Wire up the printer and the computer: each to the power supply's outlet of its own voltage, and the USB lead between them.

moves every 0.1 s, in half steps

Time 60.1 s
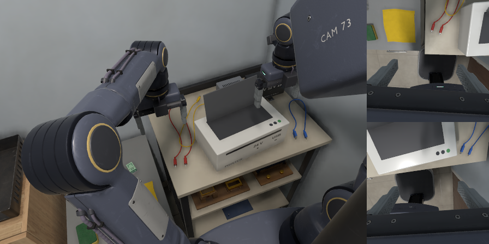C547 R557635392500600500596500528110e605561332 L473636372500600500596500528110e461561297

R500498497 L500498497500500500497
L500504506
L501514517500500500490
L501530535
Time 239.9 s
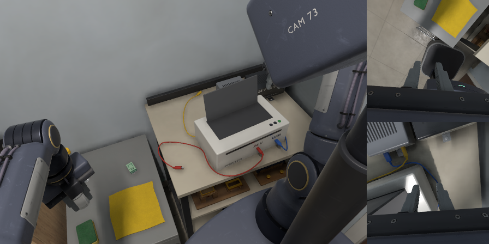C547 R572666440493600500599507511031e584570375 L426641319500600498566501575027e443573244

R528486418501532487503
R516490421499532489500
R501492426499534492500
R480496435498536496500
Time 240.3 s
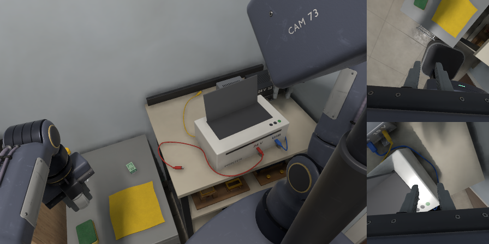C547 R574664425500600501599500488034e587564361 L426641319500600498566501575027e443573244

R463496443499538499496
R452498449500540500500
R452500452500538500500
R453500450499538501500
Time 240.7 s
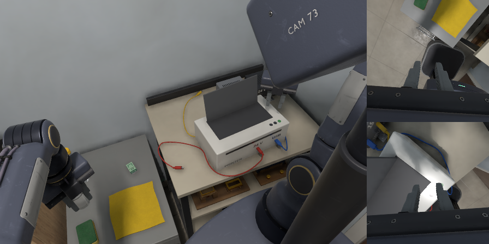C547 R564664415501600501592500461030e589562355 L426641319500600498566501575027e443573244

R453500450499538501500
R445500454501538501500
R434502457500538500500
R427502462499538501500
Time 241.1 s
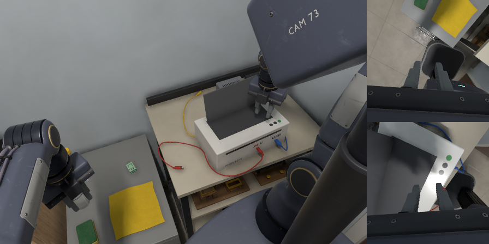C547 R552664406501600501578500438030e589561352 L426641319500600498566501575027e443573244

R420502467499536501500
R419502468500534503500
R420502467501534501500
R419502465500536500500
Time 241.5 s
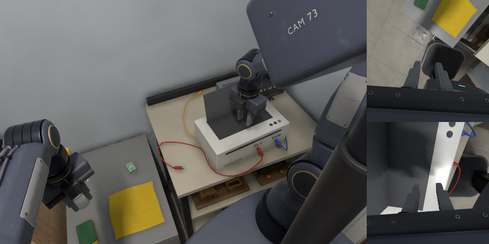C547 R535665399501600501561501421030e585561356 L426641319500600498566501575027e443573244

R419500468499536501500
R419500471499536501500
R420500469500534503500
R420500469501534501500
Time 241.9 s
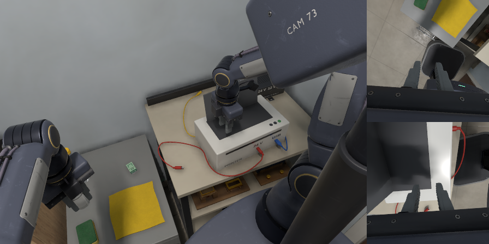C547 R518665393500600501540501408030e576562361 L426641319500600498566501575027e443573244

R420500469501536501500
R419504471499536501500
R419510471499534501500
R423520475500532503500
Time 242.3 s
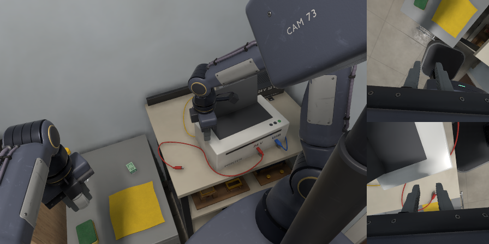C547 R502667388501600501516500401030e563563364 L426641319500600498566501575027e443573244

R425528476501532501500
R425532476501534501500
R426534478499532501500e415518494
R432540480499526501500e412518481
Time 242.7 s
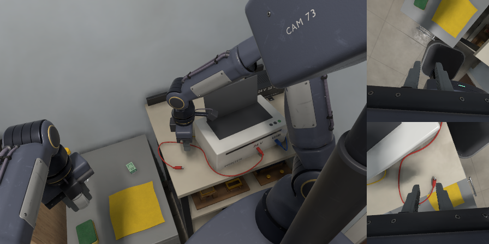C547 R486674383500600500493500400030e547566365 L426641319500600498566501575027e443573244

R441550485501520501500e411522474
R455564490501512501500e415528475
R470572495e419532479
R480564498e437530484
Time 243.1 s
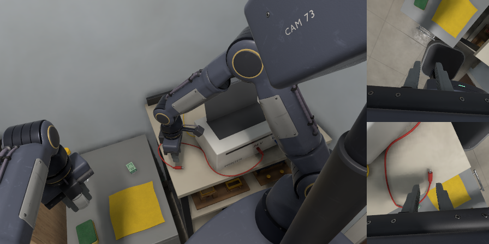C547 R477687381501600501486501401030e529571360 L426641319500600498566501575027e443573244

R487548499e452524487
R494524500
hold
hold
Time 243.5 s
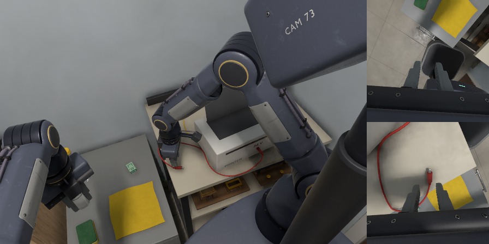C547 R476692381500600501486501401030e522575359 L426641319500600498566501575027e443573244

hold
hold
R501502499500500497500e488504492
R503506497498502493500
R503510497498504487500e471516485
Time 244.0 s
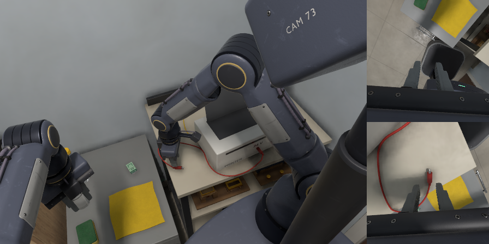C547 R475693381502600500486501401030e521575358 L426641319500600499566501575027e443573244

R504512498498504485500
R503514497498504485500e465524482
R503512497498506485503
R503512497498506485500e464526484
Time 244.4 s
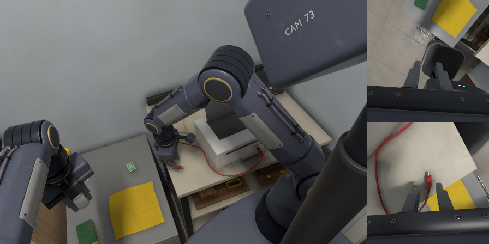C547 R476695381513599498482501402030e514580354 L426641319500600498566501575027e443574244

R503512497498504485500
R503516497498504487500e467526486
R504518498498504490494
R507520498e478520489
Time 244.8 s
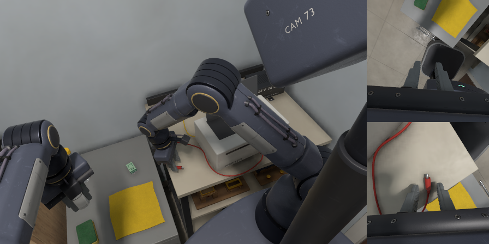C547 R476699380522597496479501402033e508585352 L426641319500600499566501575027e443573244

R508522497
R507520498500500500504e485514487
R506514500
R504508498
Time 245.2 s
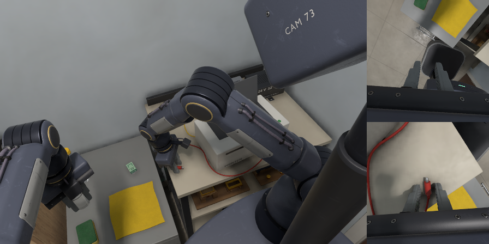C547 R477703380524597496479501402027e505588350 L426641319500600498566501575027e443573244

hold
R503500500
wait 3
R503498500500500500473
hold
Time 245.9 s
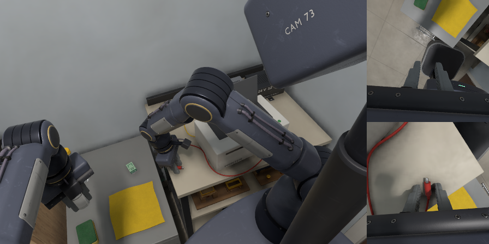C547 R477703380524597496479501402027e505588350 L426641319500600498566501575027e443573244

hold
hold
hold
hold
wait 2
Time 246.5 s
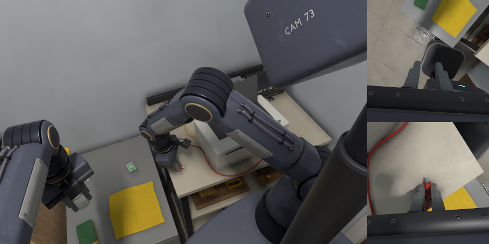C547 R477703380524597496479501402011e505588350 L426641319500600498566501575027e443573244

R500484497500498503500
R499468499500498506500
R499450499502496510500
R501442496502494510500
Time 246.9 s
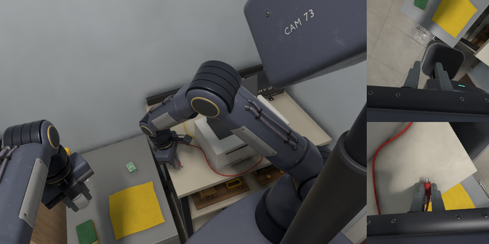C547 R476696380519598497481500402011e508584349 L426641319500600498566501575027e443573244

R513442488504494511500
R529450483504498511500
R541456478502498513500
R547458475501498511500
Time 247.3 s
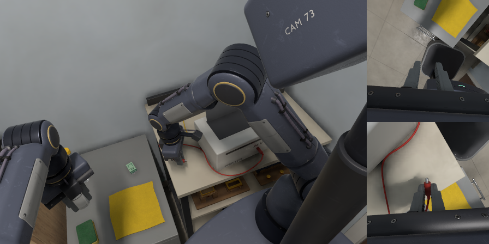C547 R482686376511599499483501401011e519573345 L426641319500600498566501575027e443573244

R548462473501496511500
R551462476502496510500
R554466484501490508500
R559470491499484507500
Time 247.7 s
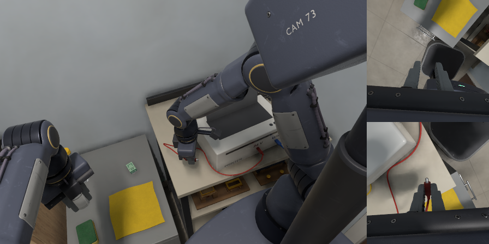C547 R492679372504600500489500401011e533564342 L426641319500600498566501575027e443573244

R562474493500480506500
R563474495500478506500
R562474493500478506500
R562476496500478506500
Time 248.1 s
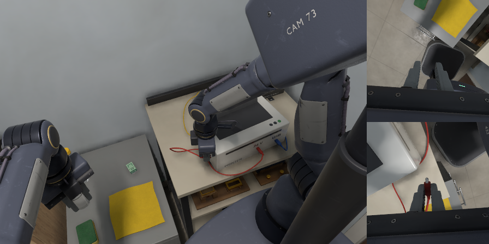C547 R505674371499600500504500400011e549559343 L426641319500600498566501575027e443573244

R562480499500478506500
R560484508499478504500
R557488521499480501500
R553492536497480500500
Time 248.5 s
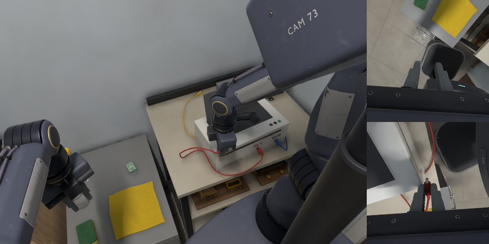C547 R516671374496600499519500402011e565557346 L426641319500600498566501575027e443573244

R552496544496478499500
R550498547497478500500
R550498547497478500500
R551498545497480500500
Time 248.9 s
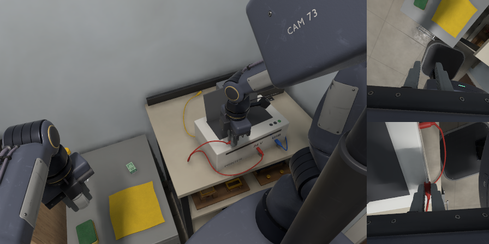C547 R526671383497600496534497406011e572558350 L426641319500600498566501575027e443573244

R550498547497480500500
R551498545497478500500
R551498545496478499500
R549496544497480500500
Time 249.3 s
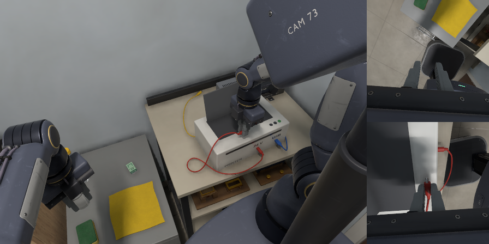C547 R536670393497600492548495412011e575559353 L426641319500600498566501575027e443573244

R551498542497480500500
R554498542500478500500
R558500540500478500500
R560500535501478501500
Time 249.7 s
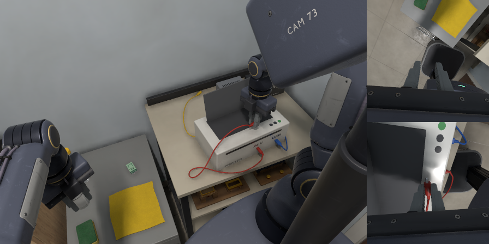C547 R547670401498600491561494421011e576560355 L426641319500600498566501575027e443573244

R560502532501478501500
R560502532501476501500
R560502532501476501500
R563502532503476503500
